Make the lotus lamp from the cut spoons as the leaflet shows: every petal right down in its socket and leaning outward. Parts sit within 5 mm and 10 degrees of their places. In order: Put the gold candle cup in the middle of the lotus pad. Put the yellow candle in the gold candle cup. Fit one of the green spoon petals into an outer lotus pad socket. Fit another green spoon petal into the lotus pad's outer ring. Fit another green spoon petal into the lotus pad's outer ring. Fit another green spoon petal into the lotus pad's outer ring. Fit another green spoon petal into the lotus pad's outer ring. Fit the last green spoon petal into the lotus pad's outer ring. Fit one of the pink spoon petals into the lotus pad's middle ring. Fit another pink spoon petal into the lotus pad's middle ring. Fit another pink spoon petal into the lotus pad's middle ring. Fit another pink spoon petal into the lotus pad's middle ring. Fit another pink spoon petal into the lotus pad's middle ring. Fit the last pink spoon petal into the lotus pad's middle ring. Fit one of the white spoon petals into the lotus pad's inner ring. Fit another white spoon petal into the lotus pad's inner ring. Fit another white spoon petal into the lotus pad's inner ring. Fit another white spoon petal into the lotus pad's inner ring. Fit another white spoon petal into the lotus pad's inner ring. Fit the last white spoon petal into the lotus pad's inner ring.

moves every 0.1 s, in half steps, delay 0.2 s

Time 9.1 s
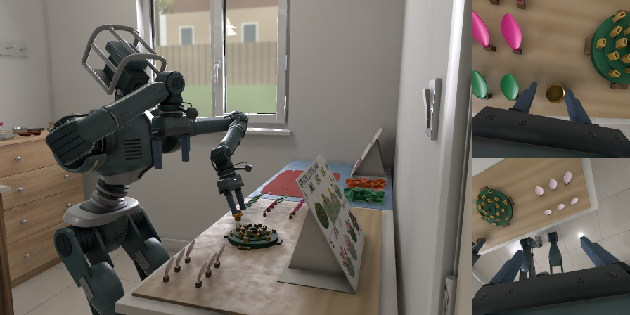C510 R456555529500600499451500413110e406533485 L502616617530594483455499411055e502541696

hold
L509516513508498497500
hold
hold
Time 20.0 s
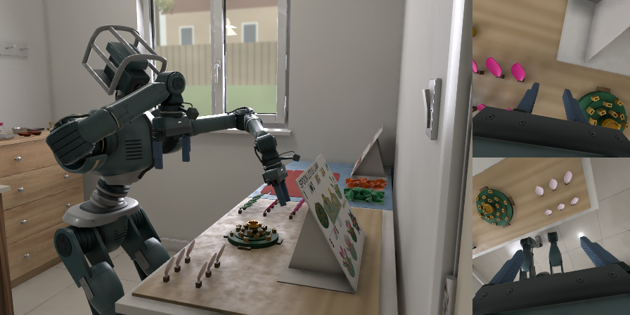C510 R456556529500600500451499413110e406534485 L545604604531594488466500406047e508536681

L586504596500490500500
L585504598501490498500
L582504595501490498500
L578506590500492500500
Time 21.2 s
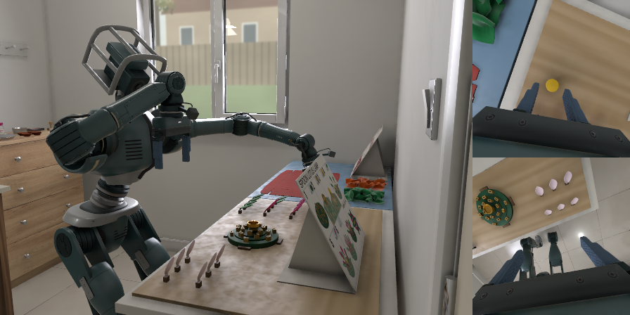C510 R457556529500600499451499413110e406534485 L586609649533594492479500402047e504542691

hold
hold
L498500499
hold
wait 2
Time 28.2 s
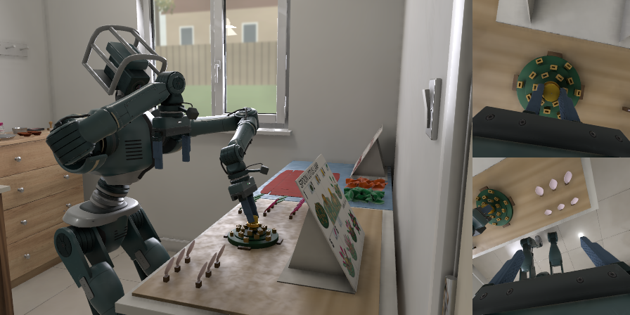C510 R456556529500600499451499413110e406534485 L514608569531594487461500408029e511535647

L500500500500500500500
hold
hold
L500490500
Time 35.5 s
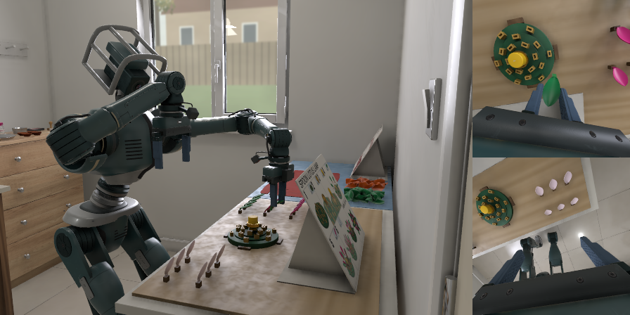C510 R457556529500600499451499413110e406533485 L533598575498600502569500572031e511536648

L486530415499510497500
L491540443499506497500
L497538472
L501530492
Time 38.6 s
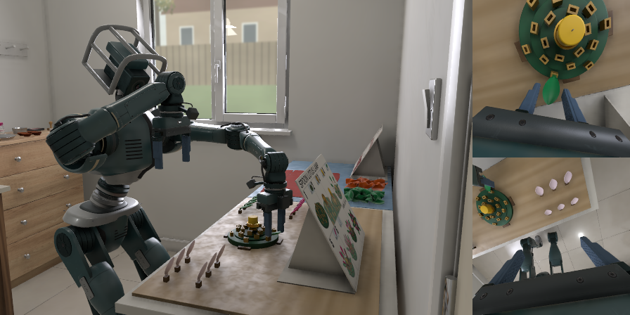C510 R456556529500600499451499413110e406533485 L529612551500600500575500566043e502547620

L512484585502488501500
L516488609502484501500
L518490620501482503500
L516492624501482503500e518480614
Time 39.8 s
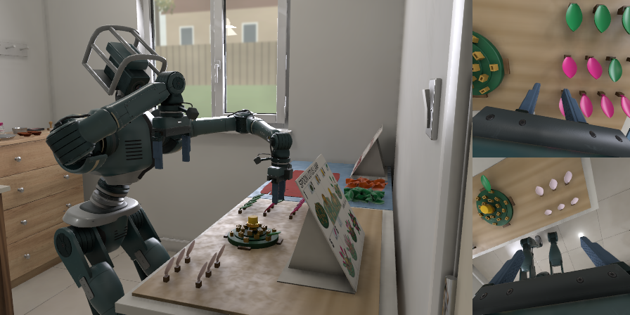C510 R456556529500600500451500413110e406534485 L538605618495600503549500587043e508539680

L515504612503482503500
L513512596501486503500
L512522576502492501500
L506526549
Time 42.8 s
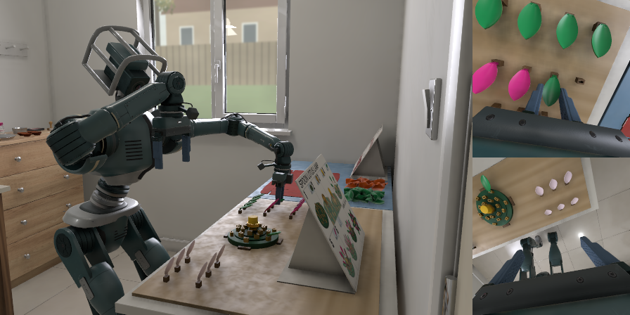C510 R457556529500600499451499413110e406534485 L542617652492600503533500594031e497544704

L501458494500498500500
L499448484500496500500
L498450457500490500500e514478478
L496458426499484497500
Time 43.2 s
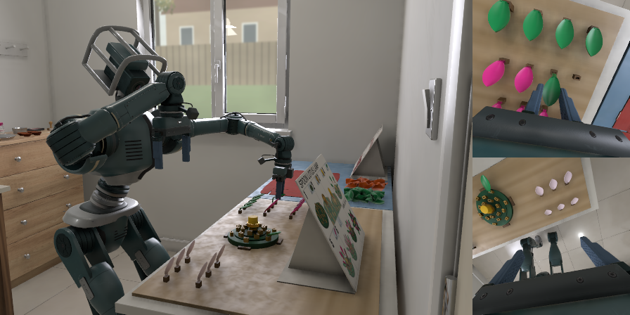C510 R457556529500600499451499413110e406534485 L542611652493600503533500595031e497542704

L494470398499480497500
L491480384499478497500
L490486377499478497500
L490490377498476495500
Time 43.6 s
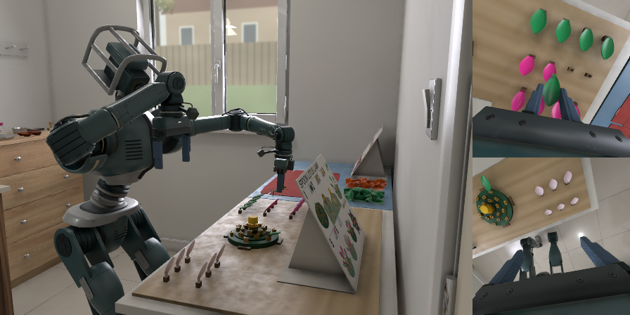C510 R456556529500600499451499413110e406534485 L542602637494600502522500597031e501538696

L492492378498476495500e529486408
L492494378497476497500e524486399
L492498378499476497500
L491502379500478496500
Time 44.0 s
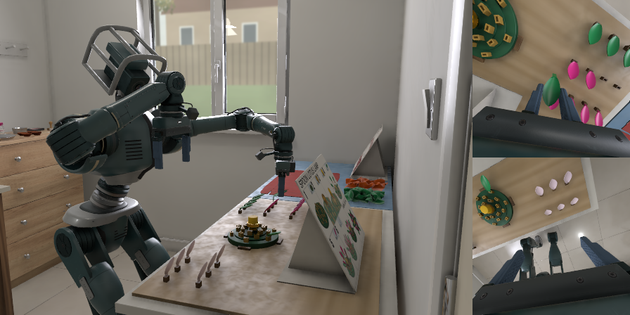C510 R456556529500600499451499413110e406534485 L540599611496600501505499600031e509536677

L490506386500480496500
L493514400499482497500
L495526425499488497500
L496534450499492497500
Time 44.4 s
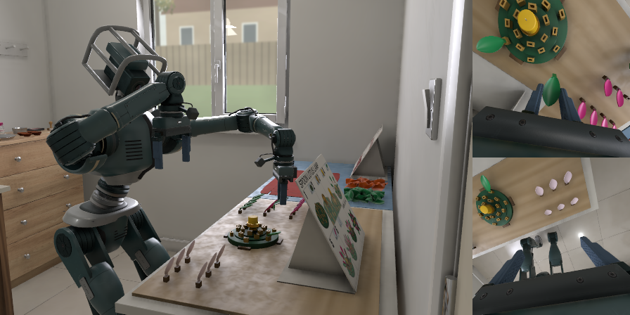C510 R456556529500600499451499413110e406534485 L538599585498600501488499599031e511536654

L500534476
L501528492
L500516500
L499506502
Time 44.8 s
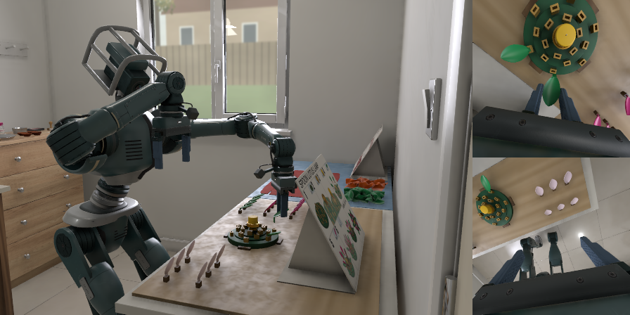C510 R456556529500600499451499413110e406534485 L537605573499600501481499598031e510540642

hold
hold
L500504500
L500508500497500501500
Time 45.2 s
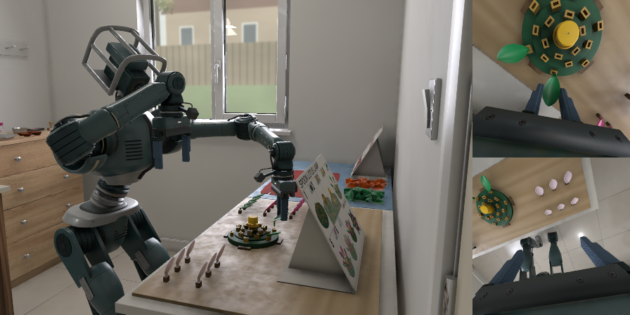C510 R456556529500600499451499413110e406534485 L537608573500600500481500598031e510541642

L500510500
L500510500
L500512500
L500514500
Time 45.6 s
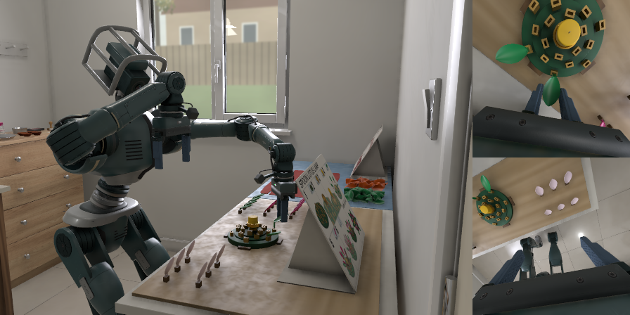C510 R457556529500600499451499413110e406534485 L537609573499600499481501598031e510542642

L500514500
L500512500
L500510500
L500508500
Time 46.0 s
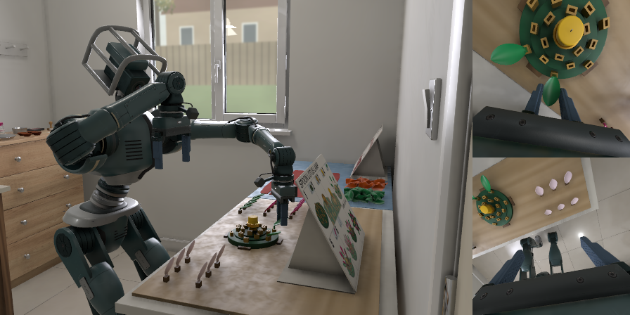C510 R456556529500600499451499413110e406534485 L537612573499600499481501598031e510543642

L500506500
L500502500
hold
hold
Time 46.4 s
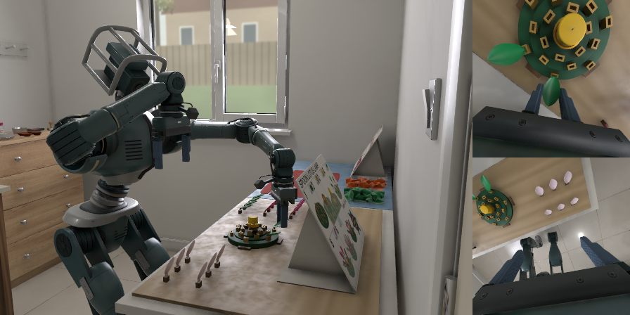C510 R456556529500600499451499413110e406534485 L537613573499600499481501598031e510544642

L500502500500498500514
L500502500500498500512
hold
hold
L500494500
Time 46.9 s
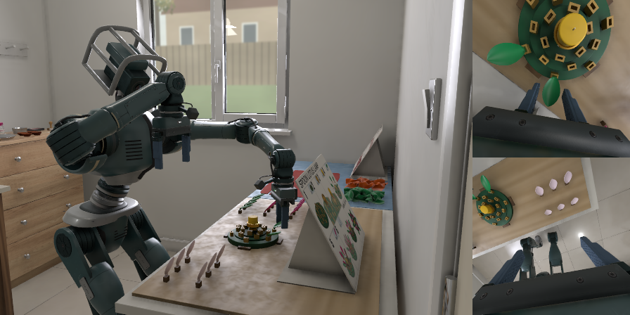C510 R456556529500600499451499413110e406534485 L537614573499600499480501598043e510544642

L500484500
L499476508500502500500
L497472521
L496474547500504500500
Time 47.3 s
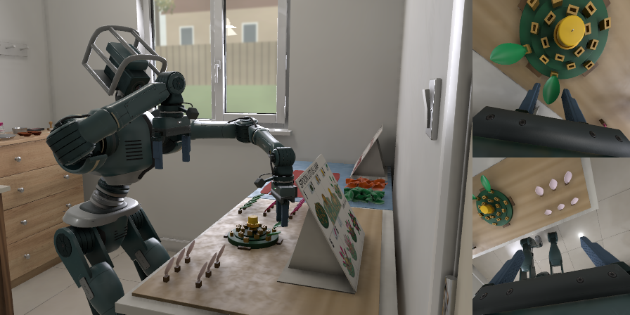C510 R456556529500600499451499413110e406534485 L537611573499600499481501598043e510543642

L491482577501510503500
L489488602501516503500e503484605
L485492616501520503500e495484612
L482494621501522503500e486490619
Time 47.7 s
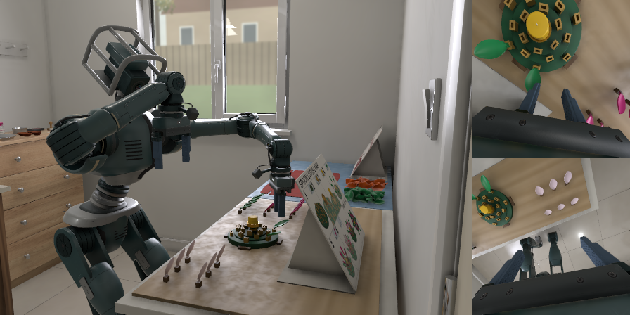C510 R456556529500600500451499413110e406534485 L535607586498600500486500599043e512540653

L483496624500522504500e477500619
L486496623500520504500e468502613
L485500625503520503500e460506607
L483498624503522503500e450504605
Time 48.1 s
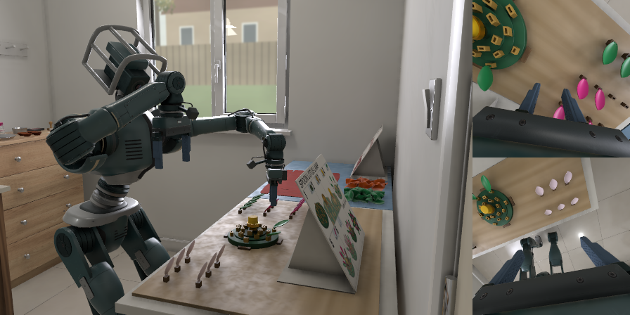C510 R456556529500600500451499413110e406534485 L532605612497600499502501600043e509538678

L483498624502522505500
L483500624502520505500
L485502625501520503500
L485504620501520503500
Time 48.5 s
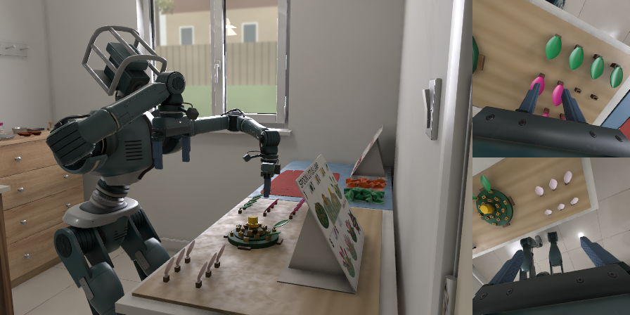C510 R456556529500600500451499413110e406534485 L529605635495600500516500599043e499539701

L485504616503520503500
L488510600504516502500
L490516579
L493522554502504501500
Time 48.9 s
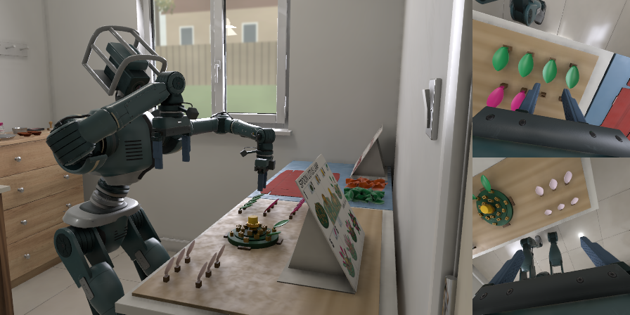C510 R456556529500600500451499413110e406534485 L525606664493600502532501595043e483544718

L497524527
L499518511
hold
L500502500
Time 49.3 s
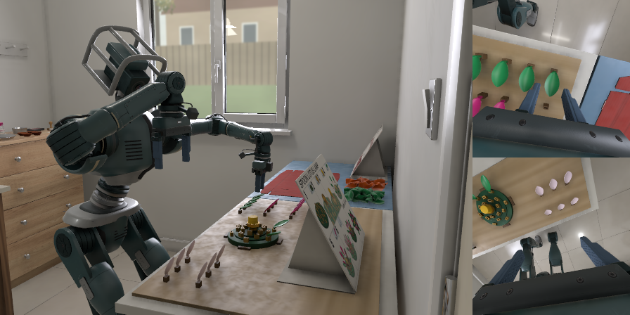C510 R456556529500600500451499413110e406534485 L524611673493600503535500594043e475546724

hold
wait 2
L498518499500498500500
L497536501
L497534501500498500500
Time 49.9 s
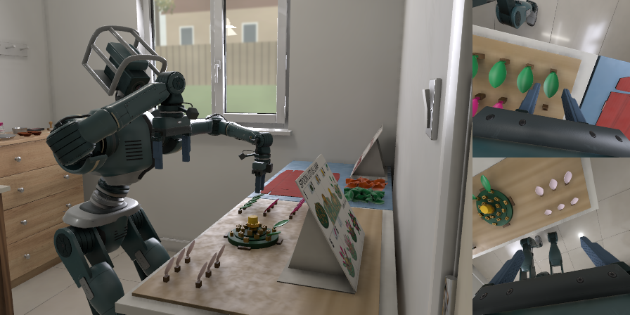C510 R456556529500600499451499413110e406534485 L524611673493600503534500594043e475546724

L497520501
L500508500
hold
hold
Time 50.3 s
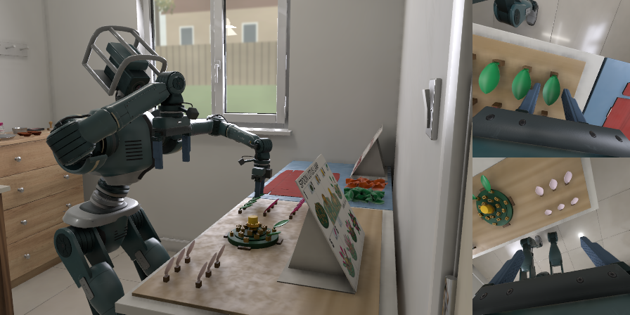C510 R457556529500600499451499413110e406534485 L523617673492600503533500594043e475546724

L500500500500500500484
hold
hold
hold
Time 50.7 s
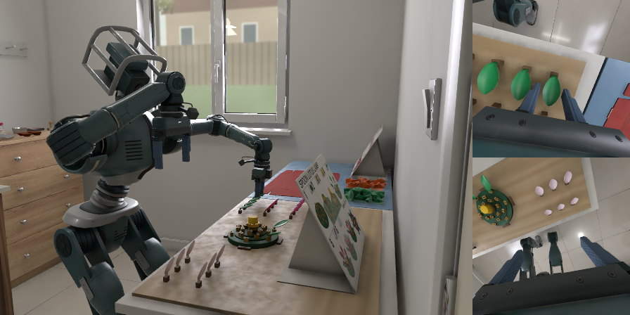C510 R456556529500600499451499413110e406534485 L523618673493600503533500594039e476546723

hold
L500500500500500500495
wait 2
L500494500
L500488500
L501478498
L502470496
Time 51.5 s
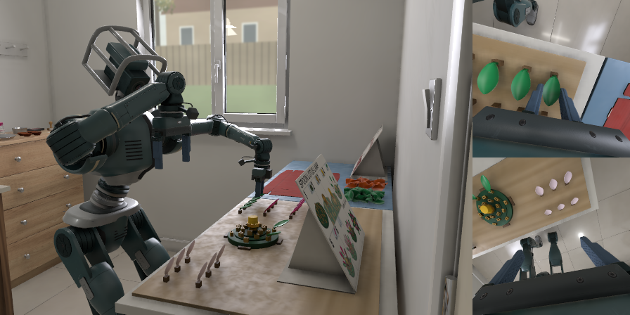C510 R457556529500600499451499413110e406534485 L523617673493600503533500594031e475546724

L501466487500496500500
L501464474500490500500
L499468445500474500500
L499476416499454497500
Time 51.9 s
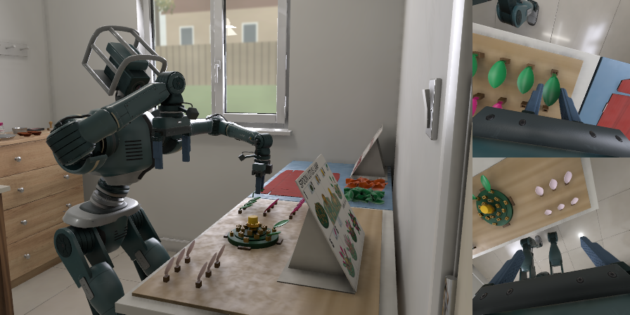C510 R456556529500600499451499413110e406534485 L523611672493600503532500595031e475546724

L498482394499440497500e559478452
L497486382499432497500e567474440
L496488379500428496500e569476430
L497490380500428496500e565482424
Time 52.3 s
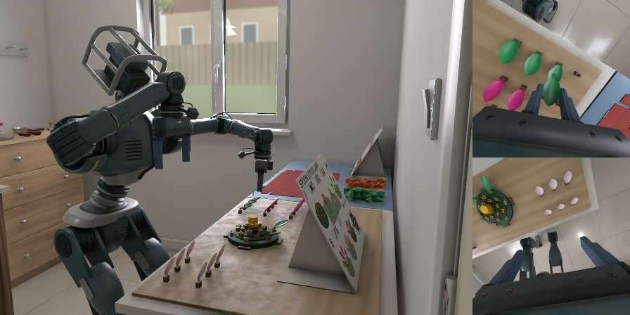C510 R456556529500600499451499413110e406534485 L523606659493600501508499600031e485543717

L497492380499428497500e561480418
L497494380499426497500e556482411
L497494380500426496500e550478400
L497494382502428496500e544484393
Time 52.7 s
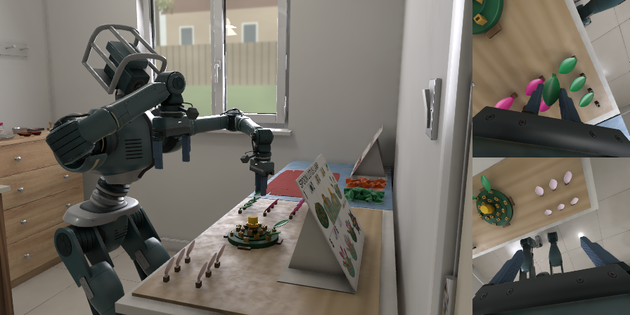C510 R456556529500600499451499413110e406533485 L522603630496600499451499587031e499538700

L496496388501434498500e535490399
L495504401501444498500e525496406
L497510420501462498500e516500422
L499516440501478498500e509502442
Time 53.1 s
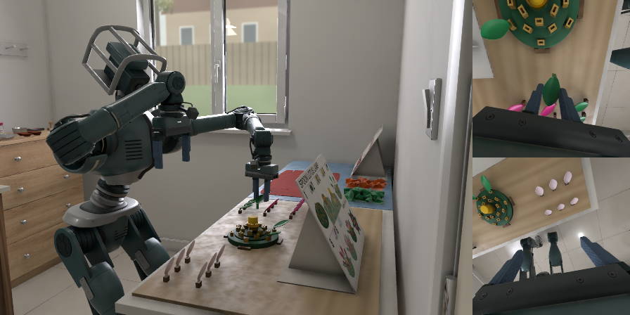C510 R456555529500600499451499413110e406533485 L522602605499600500414499551031e509535678

L500520467498490499500
L500522487
L501514498
hold
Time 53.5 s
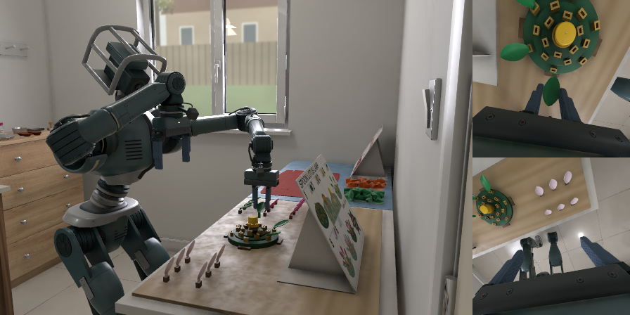C510 R456556529500600499451499413110e406534485 L521606592500600500406500533031e511536664

L500500500
hold
hold
L500504500502498501500
L500508500501496503500
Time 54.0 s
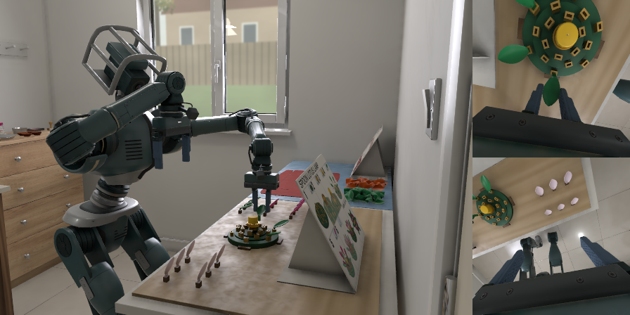C510 R456556529500600499451499413110e406534485 L521607591500600500406500533031e511537664

L500510500
L500510500
L500512500
L500512500
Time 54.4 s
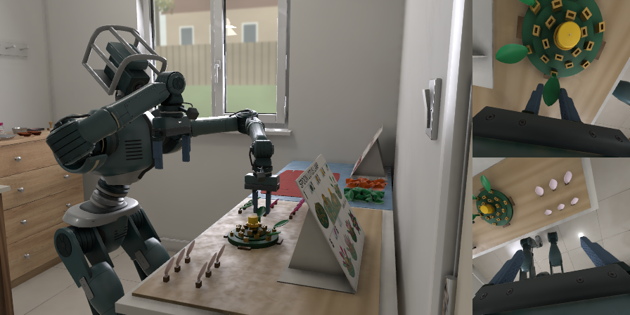C510 R457556529500600499451499413110e406534485 L521609591498600500405498531031e511537663

L500514500
L500514500
L500510500
L500508500
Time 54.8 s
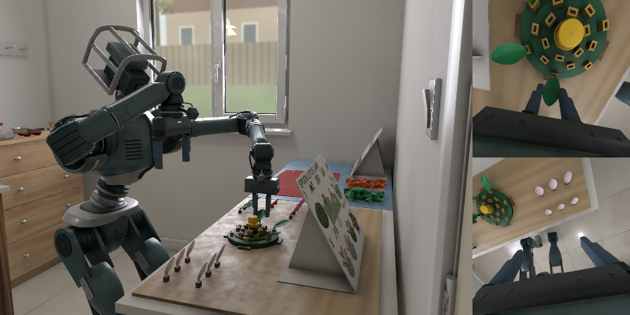C510 R456556529500600499451499413110e406534485 L521612591498600500405499531031e512539663

hold
hold
hold
L500500500500500500515
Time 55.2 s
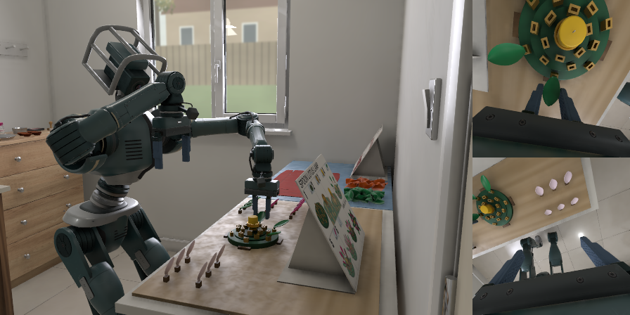C510 R456556529500600499451499413110e406534485 L521613591498600500405499531031e512539663

L500500500500500500512
hold
hold
L500494500
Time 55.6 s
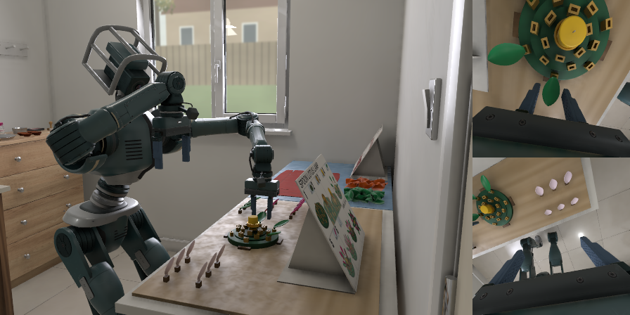C510 R456556529500600499451499413110e406534485 L521613591498600500405499531043e512539663

L500486500
L500474504500502500500
L499466513500504500500
L499468535500518500500
L500480564499540502500
